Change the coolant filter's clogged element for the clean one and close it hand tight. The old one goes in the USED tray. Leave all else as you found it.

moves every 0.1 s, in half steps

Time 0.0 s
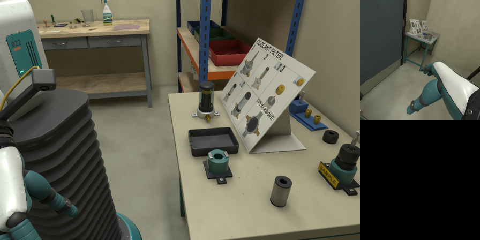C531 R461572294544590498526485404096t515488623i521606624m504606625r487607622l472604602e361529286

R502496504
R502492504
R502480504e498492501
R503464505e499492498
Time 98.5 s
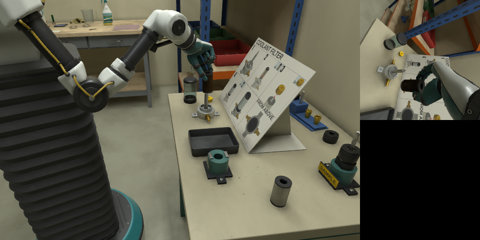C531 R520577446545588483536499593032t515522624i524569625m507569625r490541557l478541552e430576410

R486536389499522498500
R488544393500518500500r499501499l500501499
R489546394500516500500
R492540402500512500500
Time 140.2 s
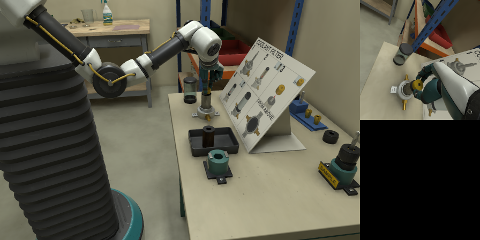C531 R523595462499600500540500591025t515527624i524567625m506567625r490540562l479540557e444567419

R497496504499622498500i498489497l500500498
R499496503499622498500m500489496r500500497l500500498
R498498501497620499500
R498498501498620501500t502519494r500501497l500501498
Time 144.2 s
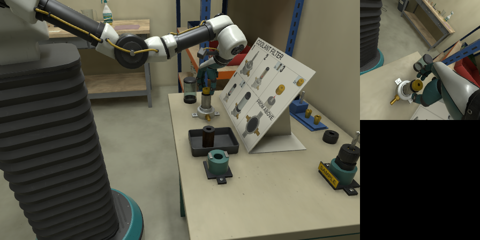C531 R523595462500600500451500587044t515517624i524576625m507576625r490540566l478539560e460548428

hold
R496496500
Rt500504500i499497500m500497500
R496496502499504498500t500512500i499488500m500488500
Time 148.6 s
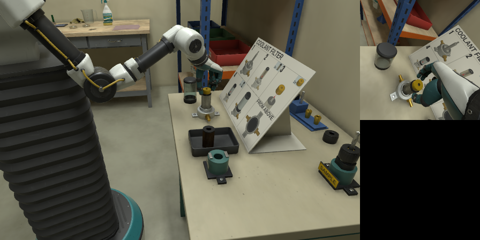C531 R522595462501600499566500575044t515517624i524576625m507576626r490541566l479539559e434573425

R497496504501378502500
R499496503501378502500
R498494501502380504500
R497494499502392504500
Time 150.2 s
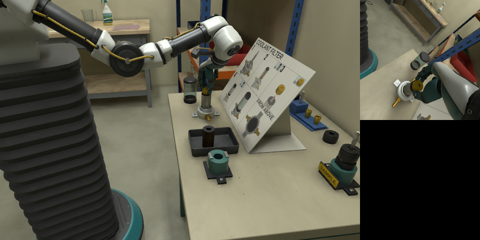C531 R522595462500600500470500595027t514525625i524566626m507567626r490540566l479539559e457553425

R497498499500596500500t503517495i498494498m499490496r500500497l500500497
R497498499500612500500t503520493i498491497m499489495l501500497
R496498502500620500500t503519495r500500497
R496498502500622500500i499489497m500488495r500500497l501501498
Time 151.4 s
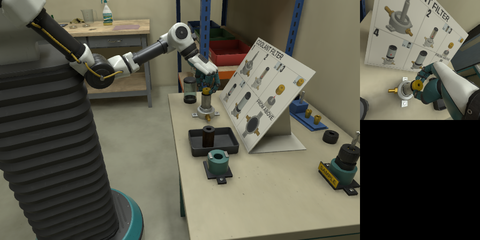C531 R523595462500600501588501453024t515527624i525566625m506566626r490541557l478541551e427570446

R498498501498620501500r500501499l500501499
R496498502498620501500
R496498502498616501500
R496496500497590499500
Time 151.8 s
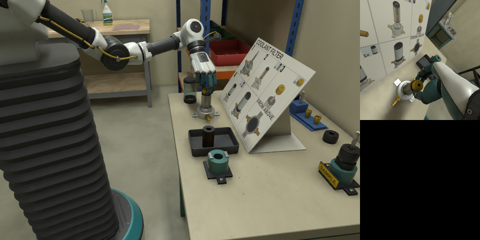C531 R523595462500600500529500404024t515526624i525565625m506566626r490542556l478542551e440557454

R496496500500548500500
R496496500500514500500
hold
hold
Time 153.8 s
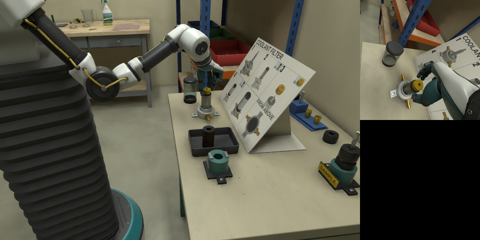C531 R523596462501600499551501586044t515517624i524576625m506577626r490541565l479539559e437571422

R496496502501380502500
R498494501502380504500
R498494501502390504500
R498494501501400502500l500500501
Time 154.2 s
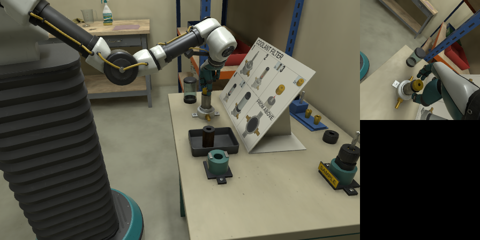C531 R523596462500600499477501597044t515517624i524576625m506577626r490541566l479539559e453558422

R496494502501422502500
R496492500501454502500
hold
hold
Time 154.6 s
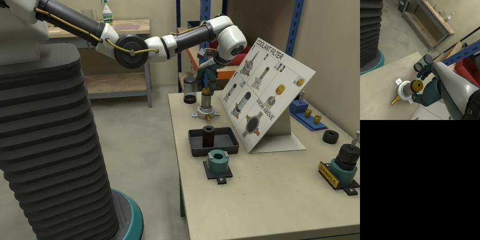C531 R523595462500600500451500587044t515517624i524576625m506577626r490541566l478539560e460548428

R496496500
Rt500504500i500497500m500496500
R496498502500502500500t500512500i500489500m500487500
R497496504500508500500t500512500i500489500m500487500
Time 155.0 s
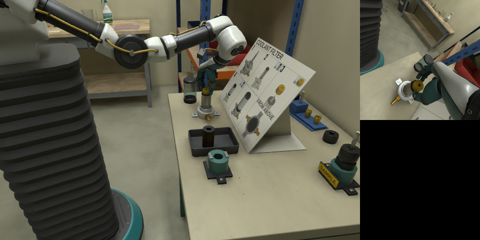C531 R522596462500600500452500588030t515524625i524569625m506569626r490541566l478539560e460548428

R496496502499526498500t500511500i500488500m500489499
R498496501499546498500t500499499i500498500m500499499
R497498499499574498500t501515495i499495498m499492496r500500499l501500499
R497498499500596500500t504532488i497488495m499485493r500500497l501500497
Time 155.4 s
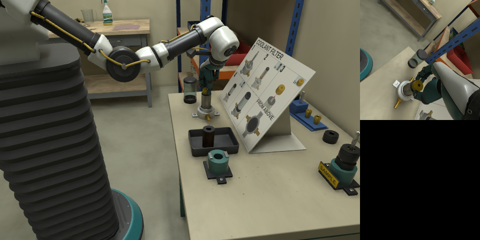C531 R523596462500600499486501599025t515526624i524566625m506566625r490541565l479539559e455556423

R497498499500614500500t506544479i497480492m499478489
R496496502502620499500t506542480i497479492r500500497l501500497
R496496502500624500500r500500497l501500497
R496496502500624500500m498477489
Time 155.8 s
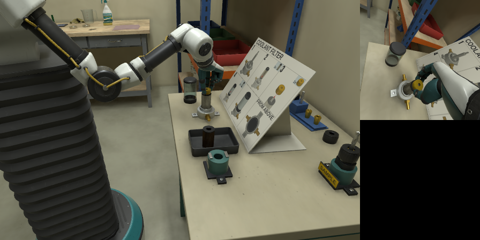C531 R523596462499600500561500579023t515528624i525566625m508567625r491541561l480539555e439570421

R497496504499624498500r499500497l500500498
R496496502497622499500
R496496502498622501500r500501497l500500498
R496496502498624501500
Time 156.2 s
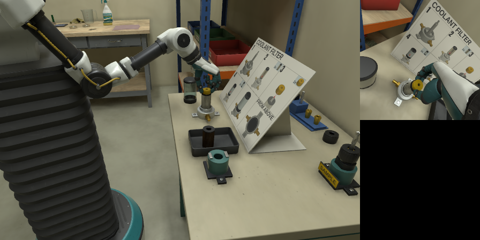C531 R522596462499600501600500509023t514528624i525565625m509566625r490541558l479539553e427574435

R496496502497624499500
R497496504497626499500t507541480r499501498l500501499
R496496502498624501500
R498496501498624501500t510540481i495481493r499501499l500501499
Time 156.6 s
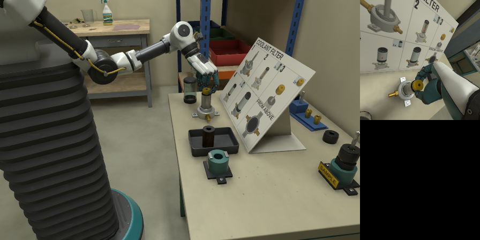C531 R523596462500600501575500433023t509528624i526564625m510567625r490542556l478540552e429567449

R497496499498592501500
R495494498498548501500t515539481i496483493r500501499l500501499
Rt518538482i497484494
Rt520538483i496485495
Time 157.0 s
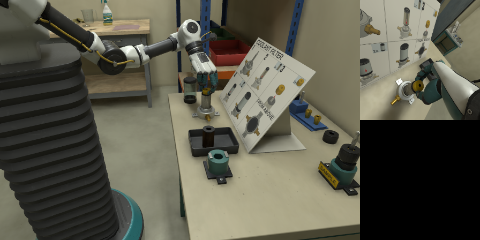C531 R523596462500600500551500414022t507528623i526563624m511567625r490543556l478541551e436560453

R492496497500502500500i496486495l500501500
Rt519537483m494477489
R495496498t519537484m494477490
Rt513525492i497490497m497485494
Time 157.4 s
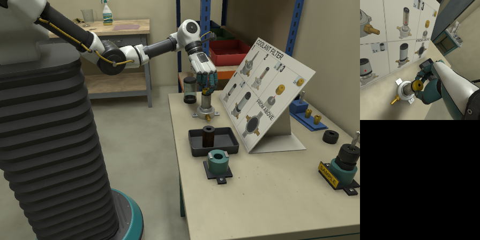C531 R523596462501600500551499414022t510528624i526564625m504565625r490543555l478542551e436560453

R495494498t502506499i499497499m503496499
R496488500t498499500i500501500m506503501
R496472500t499497500i499503500m504505500
R497454504501494502500t500494499i499506499m502508499r500499501l500499501
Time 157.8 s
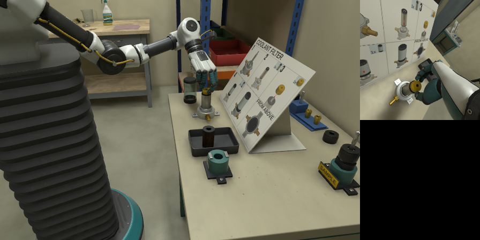C531 R522593461500600500550500414029t509524624i526567625m510569626r490543555l478542551e436560453

R497446508503476505500t503482499i501519499m500518499r500498504
R498450514504454509500t504474500i499528500m498526500r500497505l501498503
R497466517505440511500t504480500i498521500m497518500r500499506l501498506
R495480518505436511500t503490500i498510500l501499504
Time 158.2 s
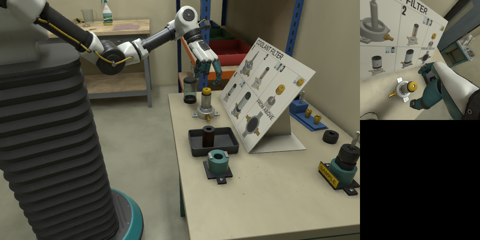C531 R522585464494600502574505433079t513500624i524594625m508594625r490540562l478539556e436560453

R493490517505434511500t502498500m498501500r500500502
R494492516504432509500r500500502l501500502
R495492518504432509500r500500502
R494494519506434508500r500500502l500500502
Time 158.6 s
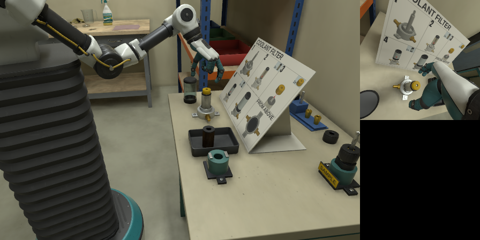C531 R521584467487599500595513471081t515499624i524595625m506594625r490540564l479539558e434563451

R494494519506434508500r500500502l500500502
R492496520507434505500
R492496520509432505500
R490496520508432503500
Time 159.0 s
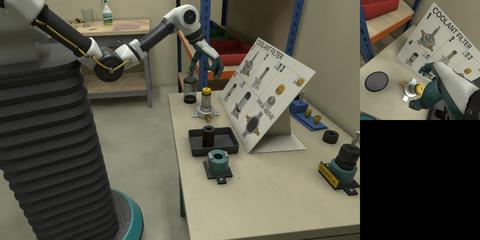C531 R520584471483599498597517516081t515499624i524595625m506594625r490540566l479539560e435564447

R490498520510434502500
R488498521510434502500
R485498525509434500500
R484498530510434497500
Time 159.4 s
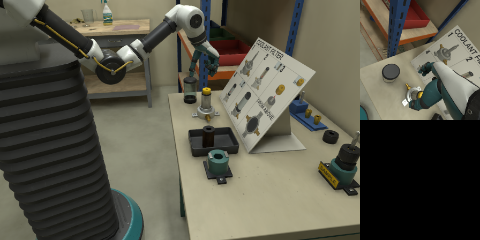C531 R518584475484599496580515558081t515499624i524595625m506594625r490540566l479539560e438565442

R482500536509434496500
R479502539509434496500
R476502543508434494500
R473504549509434491500
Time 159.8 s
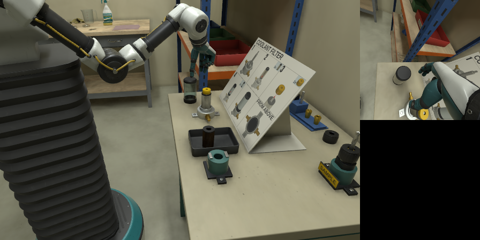C531 R515585483489599496548509587081t515499624i524595625m506594625r490540566l479539560e440563442

R470504552510434488500
R469506555510434488500
R471504554508434489500
R473504549506442490500
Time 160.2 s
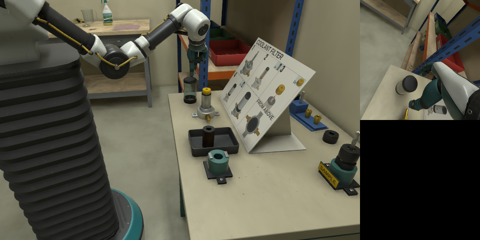C531 R510587493498600498506502600081t515499624i524595625m506594625r490540566l479539560e441561445

R481502529505464493500
R490498512
hold
hold
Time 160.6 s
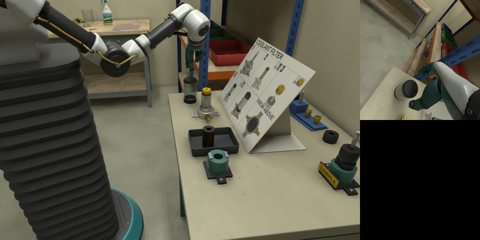C531 R508587496500600500495500600081t515499624i524595625m506594625r490540566l479539560e441560447

hold
hold
R497520499
R494542496
R493558495498500501500
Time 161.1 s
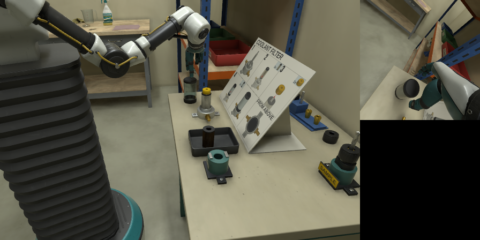C531 R508591495500600500496500600081t515499624i524595625m506594625r490540566l479539560e440561446

R496548497
R497538499
R498528501
R496514502
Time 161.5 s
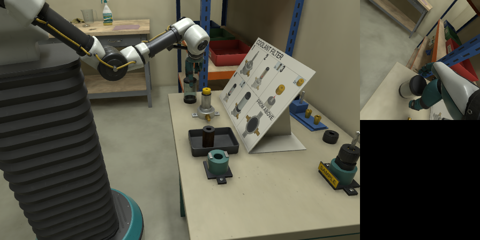C531 R508600495499600500496500600081t515499624i524595625m506594625r490540566l479539560e439562445

hold
hold
R498498501
R498498501
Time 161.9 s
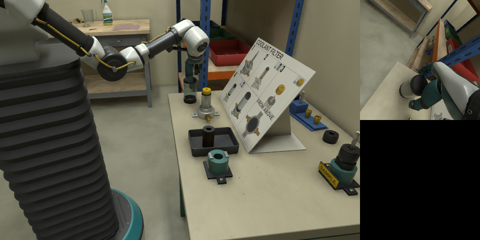C531 R508601495500600500496500600081t515499624i524595625m506594625r490540566l479539560e439563445

hold
Rt500513500i500487500m500488500
hold
Rt500513500i500488500m500488500
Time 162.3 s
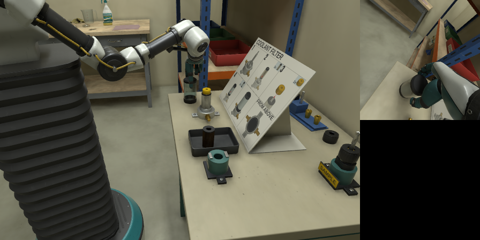C531 R508601495500600500496500600061t515509624i524584625m506585626r490540566l479539560e439563445

Rt500511500i500488500m500488500
Rt500501500i499499500m500499499
Rt501510500i499496500m500497499r500500498l500500499
Rt502521497i499493499m500493498r500500497l501500497
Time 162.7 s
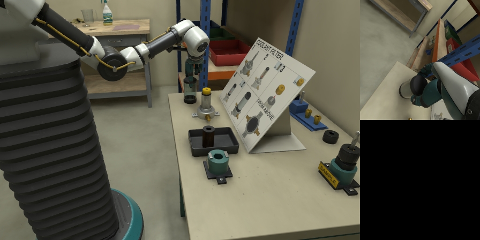C531 R508601495500600500496500600054t515512624i524580625m506581625r490540566l478539559e439563445

Rt502526495i499488498m500489497
R496490502r500500497l501501497
R496476502t501526495i498484498m499485497r500500497
R498454501l500500498
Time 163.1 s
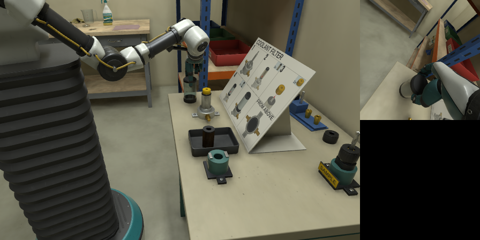C531 R508599495500600500496500600051t515514624i524580625m506580625r490540562l479540556e439563445

R501434497m500486497r500500497l500500498
R508418485l500500498
R520412464502504499500
R531410445502506499500i499486498r500501498l500501498
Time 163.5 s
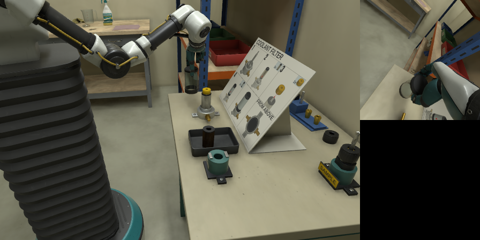C531 R510586492500600500496500600051t515514624i524579625m506579625r490540559l479540553e443560444

R537416435502506499500
R538422428503506501500
R537428420r500501499l500501499
R530446419500502500500
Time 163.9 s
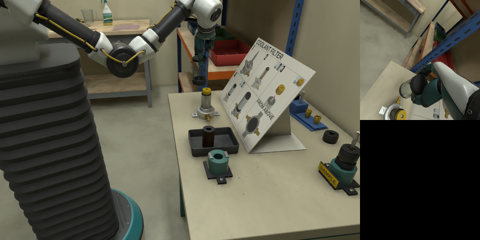C531 R518571478500600502500498600051t515514624i524579625m506579625r490541557l478541552e452556434

R525466419497500499500
R519486429r499501499
R513494445498498501500
R507498468498498501500
